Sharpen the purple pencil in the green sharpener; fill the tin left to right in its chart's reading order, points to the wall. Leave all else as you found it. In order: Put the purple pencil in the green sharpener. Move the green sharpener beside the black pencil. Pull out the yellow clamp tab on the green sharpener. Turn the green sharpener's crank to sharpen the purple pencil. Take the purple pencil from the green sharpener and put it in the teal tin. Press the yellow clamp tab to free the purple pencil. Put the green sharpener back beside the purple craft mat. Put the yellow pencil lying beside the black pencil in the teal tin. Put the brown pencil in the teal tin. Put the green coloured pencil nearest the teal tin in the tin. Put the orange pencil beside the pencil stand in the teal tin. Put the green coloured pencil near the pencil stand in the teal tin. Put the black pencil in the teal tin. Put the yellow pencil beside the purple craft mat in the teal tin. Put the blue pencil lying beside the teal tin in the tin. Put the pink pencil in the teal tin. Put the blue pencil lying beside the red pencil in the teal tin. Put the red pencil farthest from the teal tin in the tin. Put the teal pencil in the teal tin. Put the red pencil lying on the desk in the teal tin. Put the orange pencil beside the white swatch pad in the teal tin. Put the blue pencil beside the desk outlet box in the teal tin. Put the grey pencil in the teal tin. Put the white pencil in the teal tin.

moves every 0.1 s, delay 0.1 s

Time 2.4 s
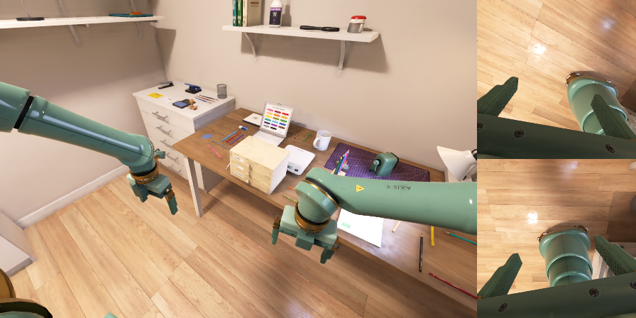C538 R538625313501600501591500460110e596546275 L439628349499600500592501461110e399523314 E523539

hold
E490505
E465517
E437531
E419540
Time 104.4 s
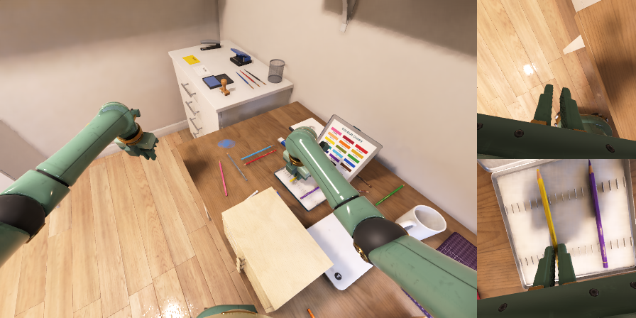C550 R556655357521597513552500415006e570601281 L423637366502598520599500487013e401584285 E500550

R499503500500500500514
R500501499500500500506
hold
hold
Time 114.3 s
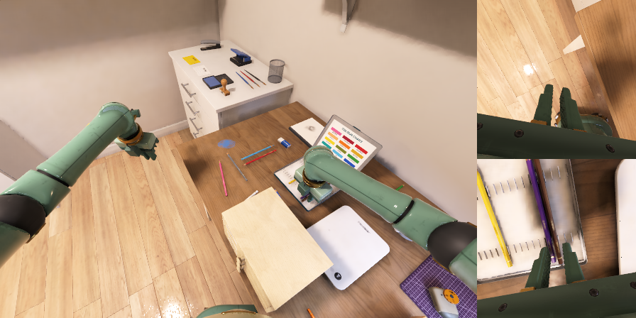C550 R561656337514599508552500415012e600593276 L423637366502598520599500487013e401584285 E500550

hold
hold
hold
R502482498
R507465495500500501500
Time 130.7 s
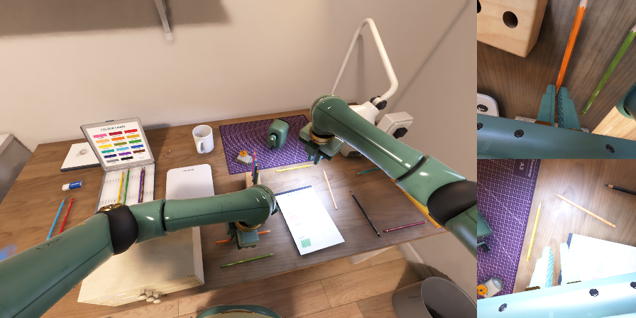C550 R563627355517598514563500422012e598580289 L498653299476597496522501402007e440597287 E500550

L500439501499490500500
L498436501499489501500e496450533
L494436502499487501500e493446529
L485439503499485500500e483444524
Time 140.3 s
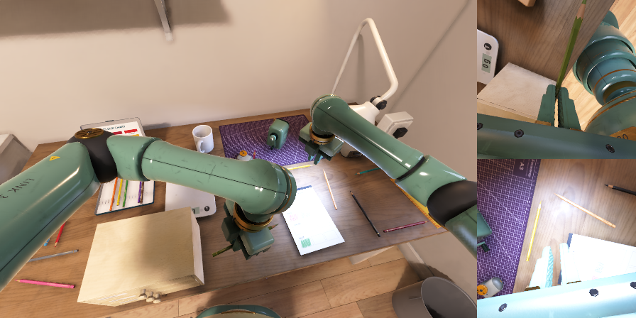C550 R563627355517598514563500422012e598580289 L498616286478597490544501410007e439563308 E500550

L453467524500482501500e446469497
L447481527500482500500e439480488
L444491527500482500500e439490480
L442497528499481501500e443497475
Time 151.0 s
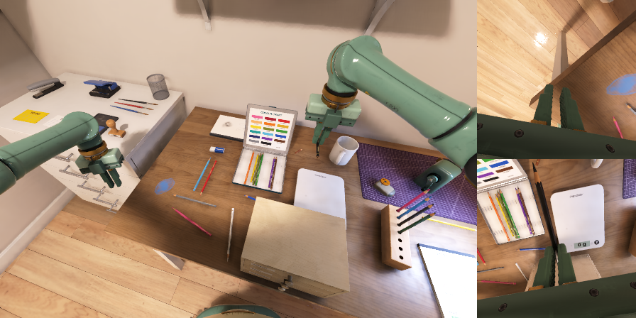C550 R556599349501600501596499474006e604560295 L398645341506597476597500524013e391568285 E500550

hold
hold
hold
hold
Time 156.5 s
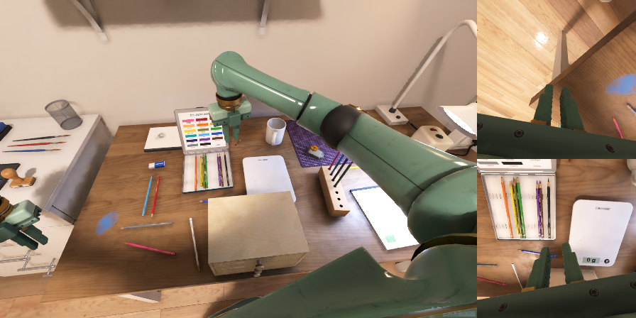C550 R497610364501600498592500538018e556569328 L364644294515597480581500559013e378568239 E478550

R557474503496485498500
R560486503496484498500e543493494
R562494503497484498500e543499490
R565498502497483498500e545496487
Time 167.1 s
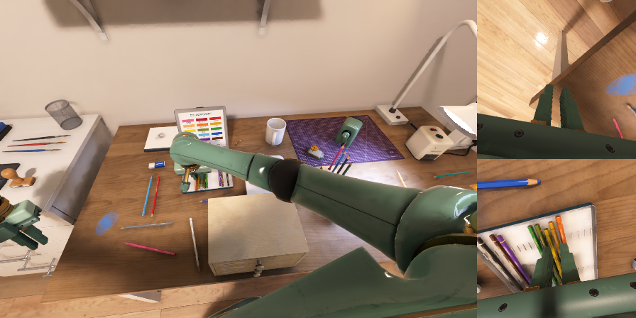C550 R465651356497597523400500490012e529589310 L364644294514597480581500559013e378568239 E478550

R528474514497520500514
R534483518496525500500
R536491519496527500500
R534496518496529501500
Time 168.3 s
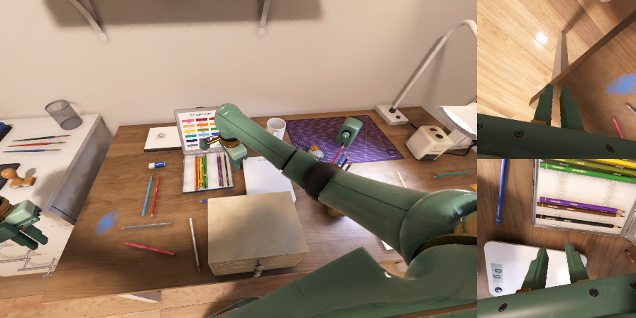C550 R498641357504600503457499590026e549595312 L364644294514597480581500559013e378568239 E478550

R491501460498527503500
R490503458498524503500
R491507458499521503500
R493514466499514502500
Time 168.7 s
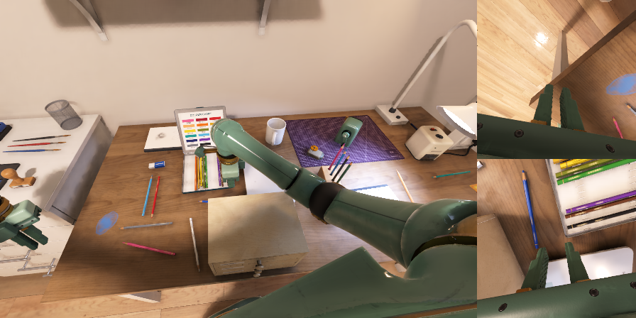C550 R495642340500600501495499600026e553602303 L364644294514597480581500559013e378568239 E478550

R495519477499507501500
R497513488
hold
hold
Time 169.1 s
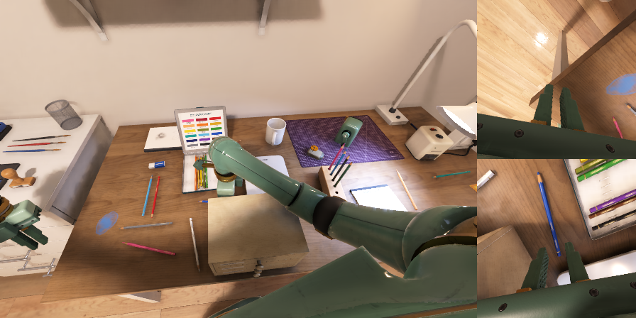C550 R493648332499600500506500600026e554607297 L364644294514597480581500559013e378568239 E478550

hold
R500511499
R500522498
R500524499
R500519500
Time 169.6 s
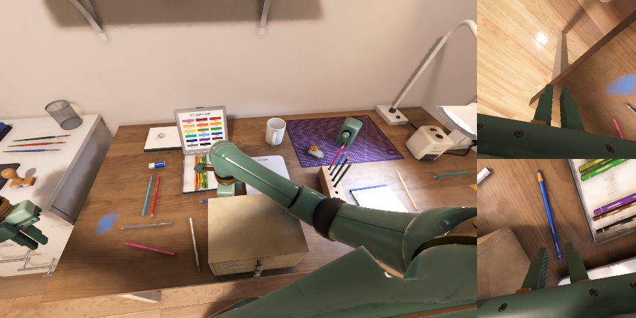C550 R493653331499600500505500600026e554608296 L364644294514597480581500559013e378568239 E478550

R500512499
R500505499
R500503498
hold
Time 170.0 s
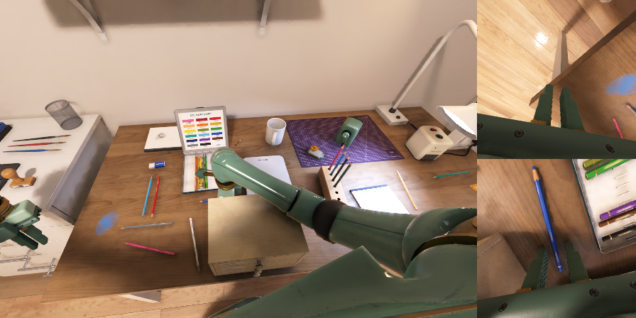C550 R492659332499600501505500600026e554608295 L364645294514597480581500559013e378568239 E478550

hold
R501501497500500500474
hold
R502502497
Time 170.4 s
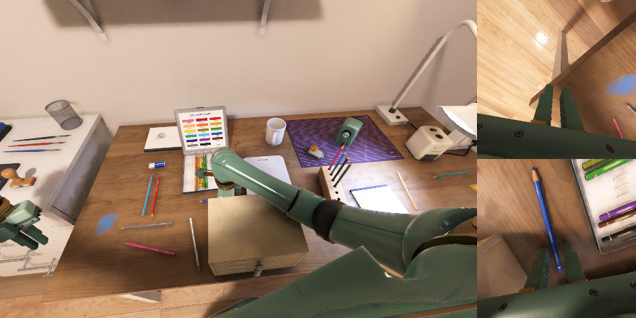C550 R492659332499600501505499600007e554608295 L364645294514597480581500559013e378568239 E478550

hold
hold
hold
R504485497499503499500
R507468498499507499500
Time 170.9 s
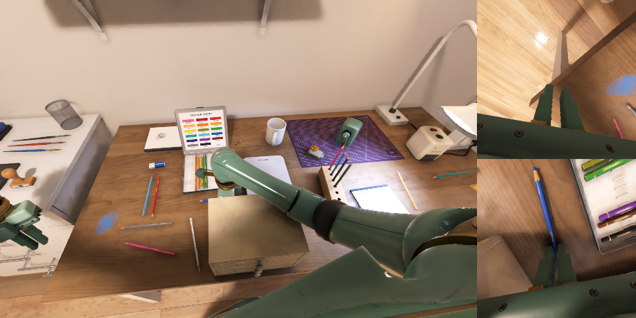C550 R493658332499600501506499600006e555608295 L364645294515597480581500559013e378568239 E478550

R516460505500516500500
R527465510500525500500e521492512
R534478517500533500500e530488516
R532492523499537499500
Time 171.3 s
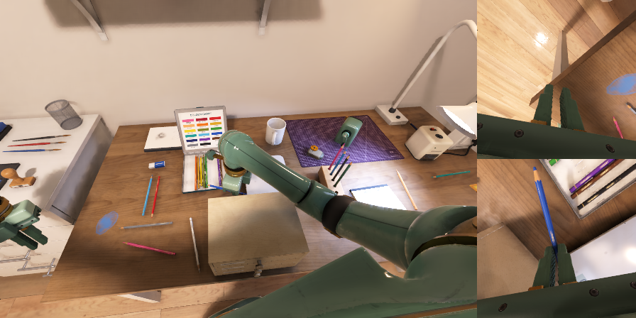C550 R501643335499600502534499594006e559607297 L364644294514597480581500559013e378568239 E478550

R508497527499539500500
R479498530500539500500
R461499529500539500500
R455500526501538500500
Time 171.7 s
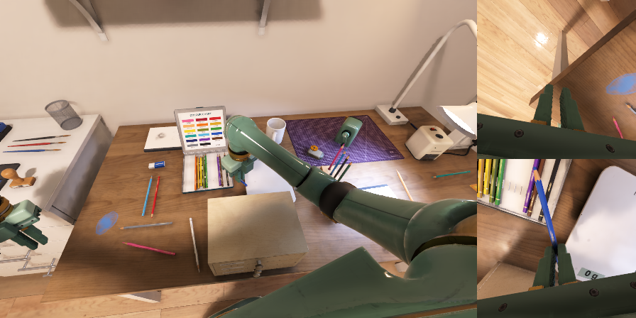C550 R499642347500600500581500559006e559602304 L364644294514597480581500559013e378568239 E478550

R455503523502533500500e448484508
R457506521502526500500e451481506
R466513516502516501500e463481505
R478518511502508501500e477485504
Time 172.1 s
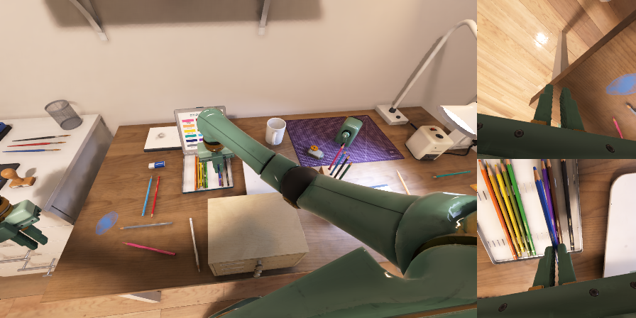C550 R481644357501600500599499517006e536594308 L364644294514597480581500559013e378568239 E478550

R490513506
hold
hold
hold
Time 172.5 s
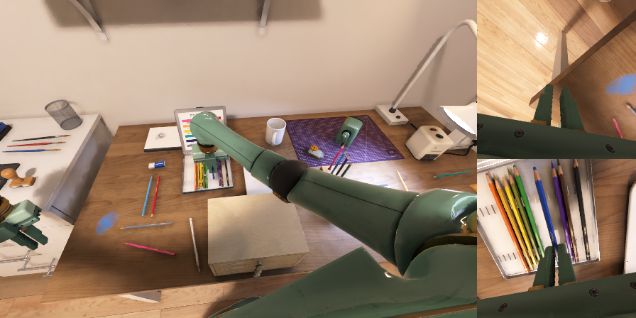C550 R477649359500600501599500513006e530590310 L364644294514597480581500559013e378568239 E478550

hold
hold
R500500499
R499500499
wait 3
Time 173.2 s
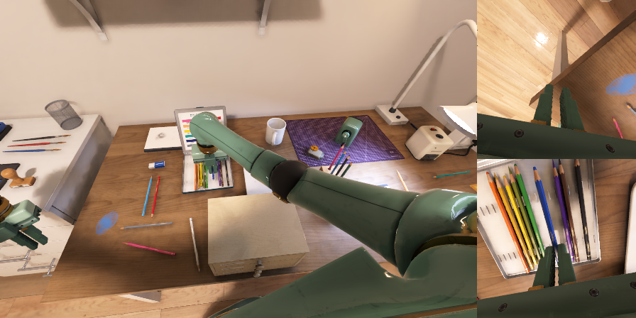C550 R476649359500600501599500513006e530590309 L364644294514597480581500559013e378568239 E478550

R500507500
R501514501
R501515501
R500512500
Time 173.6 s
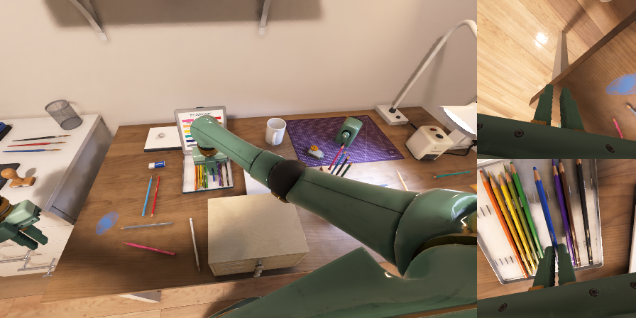C550 R477653360501600501599499513006e529590309 L364644294514597480581500559013e378568239 E478550

R500508499
R500504498500500500515
R500501498500500500506
hold
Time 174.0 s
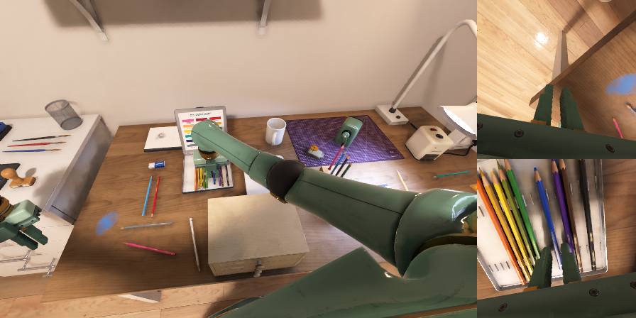C550 R476656359500600501599499513020e528589309 L364644294514597480581500559013e378568239 E478550

hold
R501500500
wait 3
R503484500 L511490499500503500500
R509470500 L523481499499508500500
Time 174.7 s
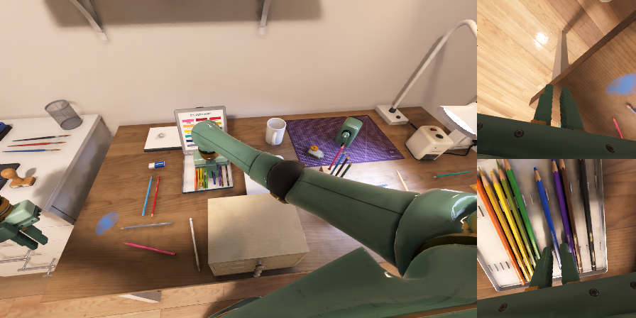C550 R477656359500600501599499513012e528590309 L364644294514597480581500559013e378568239 E478550

R524467501 L534483497499517499500
R539473502 L542490496498526499514
R548482504 L546496496496534499500
R550491505 L547498496496538499500
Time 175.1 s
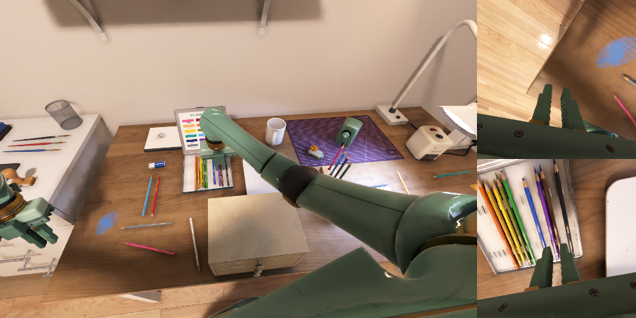C550 R486644360500600502599500513012e538595309 L378638293509597475593501538027e376566236 E478550

R546497504 L544498497496540499500
R539500502e530505499 L540497498495541500500
R523501501 L537498498495542501500
R508500501 L536499498496542501500
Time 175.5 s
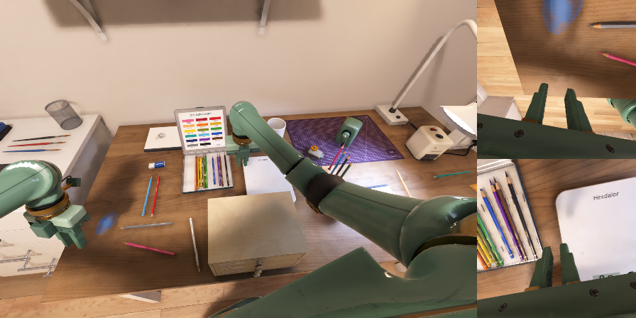C550 R505642361500600502599500513012e553599307 L396637291492595469598501478027e379568241 E478550

L535500499496541502500
L536499499497541502500
L538499501497541503500
L540500501498541503500
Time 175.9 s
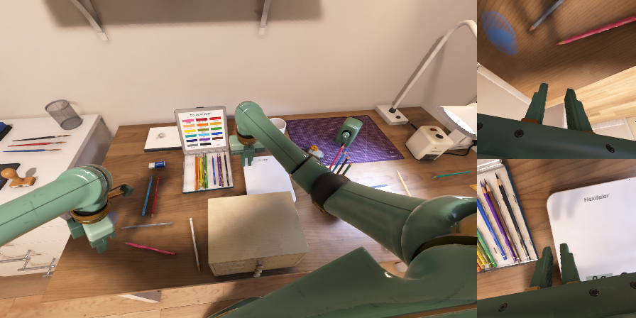C550 R507642362500600501599499513012e554599307 L412637290471593476565501424027e384571248 E478550

L543503502499540503500
L545505501499538504500e525518517
L544508501499533503500
L540512502500527502500
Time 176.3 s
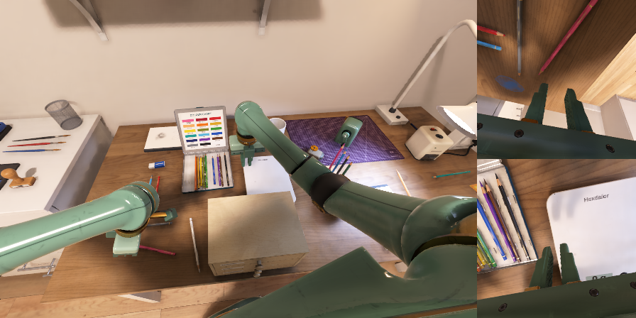C550 R507642362500600501599499513012e554599307 L430638291457590496509501400027e393576256 E478550

L529518501501518502500
L518521500501509501500
L509514500
hold
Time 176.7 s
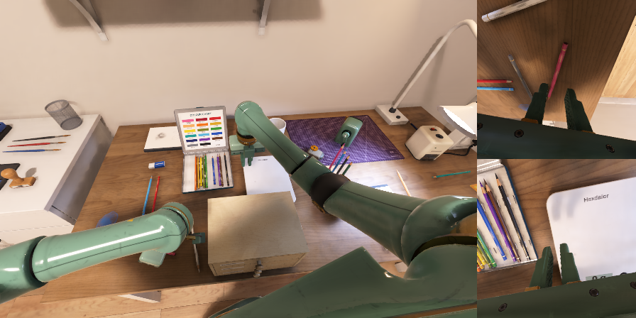C550 R507642362500600501599499513012e554599307 L443646291455589509480500402027e403584259 E478550

hold
hold
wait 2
L498500499
hold
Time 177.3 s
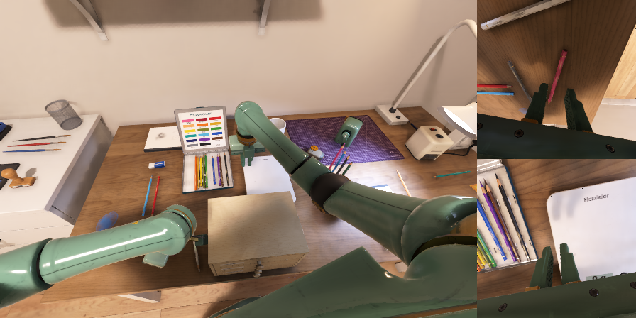C550 R507642362500600501599499513012e554599307 L444647291455589510480501402027e403585259 E478550

hold
hold
L501510500
L501521501
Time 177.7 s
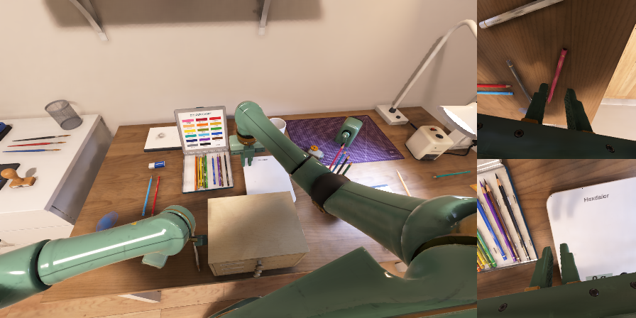C550 R507642362500600501599499513012e554599307 L443647291455589510480501402027e403585258 E478550

L501523501
L501520500
L501513499
L501505499
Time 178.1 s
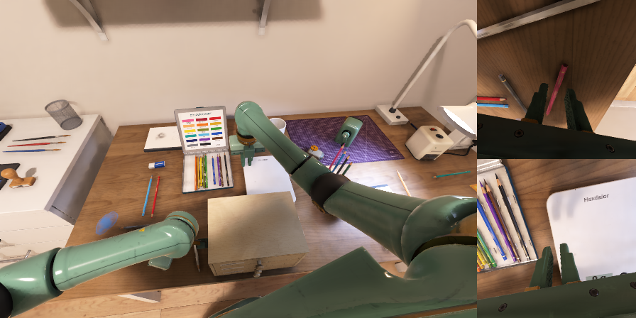C550 R507642362500600501599499513012e554599307 L444656292455589509480500402027e406590256 E478550

L501501499
hold
hold
L500500500500500500474
hold
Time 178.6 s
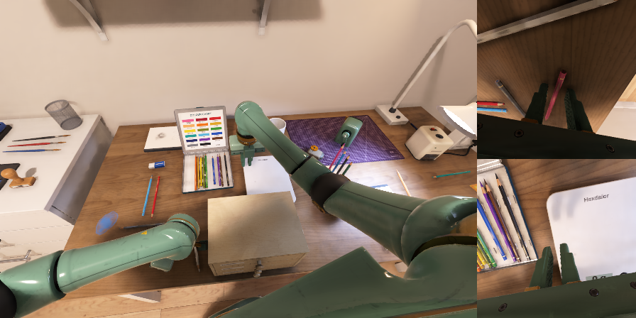C550 R507642362500600501599499513012e554599307 L444658291455589510480501402027e406591255 E478550

hold
hold
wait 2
L499482502500503500500
L499465507500506500500
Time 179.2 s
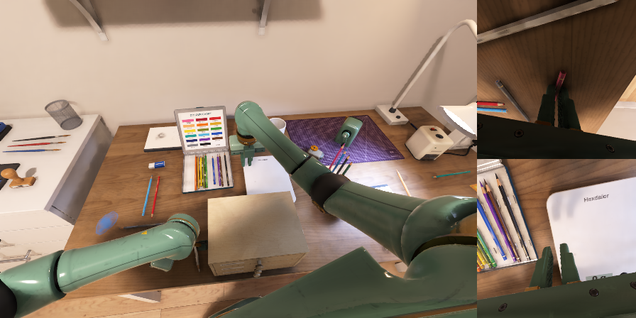C550 R507642362500600501599499513012e554599307 L444658291455589510480501402007e406591255 E478550

L501461520499514500500
L503465535499522500500
L504474547500528500500
L504484553501533500500
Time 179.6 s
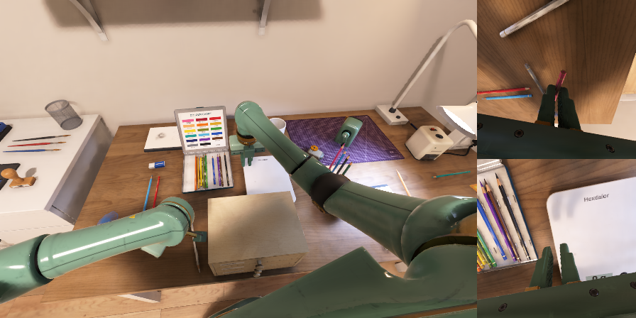C550 R507642362500600501599499513012e554599307 L444643300458589518460500408007e403583260 E478550

L504492554501536500500
L505496554501536499500
L505499555501536499500
L505502556502534499500
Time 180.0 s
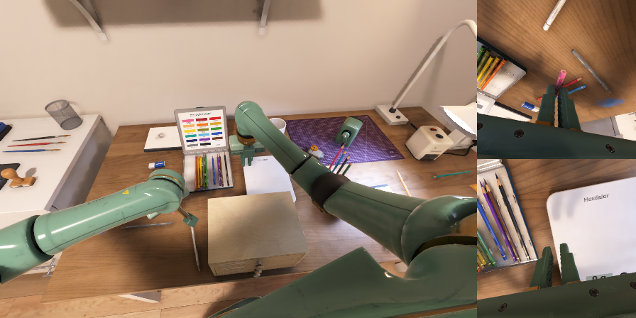C550 R507642362500600501599499513012e554599307 L446639324472589535420499440007e403579264 E478550

L506506553502530499500
L506511547502524499500
L505517534501515499500
L502520521501507500500
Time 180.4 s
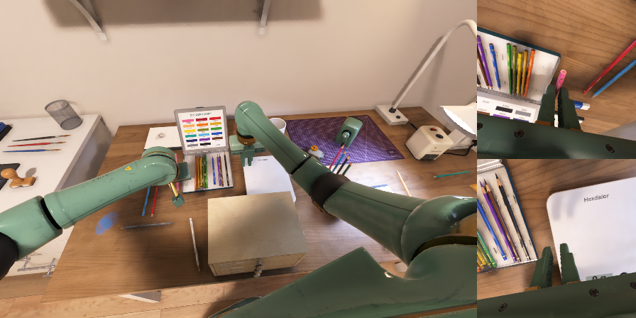C550 R507642362500600501599499513012e554599307 L448642347491589544402500480007e409576269 E478550

L501514509501503500500
L501505502
hold
hold
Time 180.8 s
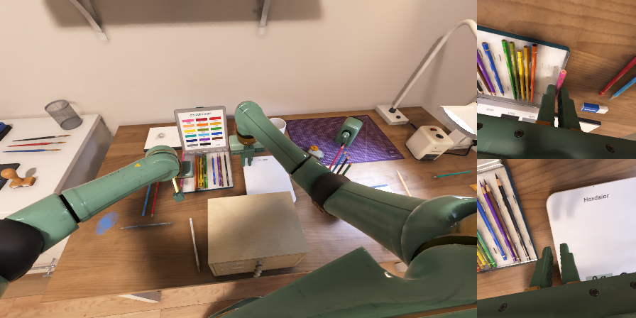C550 R507642362500600501599499513012e554599307 L449648353494589545401500487007e414578271 E478550

hold
L502508500
L503515501
L504516501
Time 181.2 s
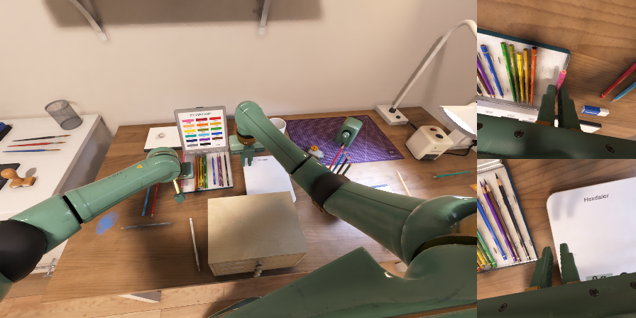C550 R507642362500600501599499513012e554599307 L449650353494589545401500487007e415578271 E478550

L502513500
L502508499
L501503500501500500514
L500501500500500500506
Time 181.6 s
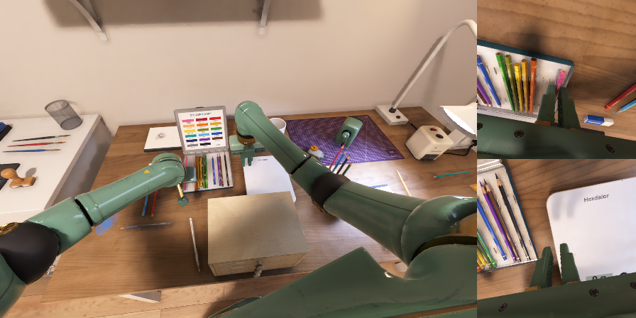C550 R507642362500600501599499513012e554599307 L450655353494589545401500487012e418581271 E478550

hold
hold
hold
hold
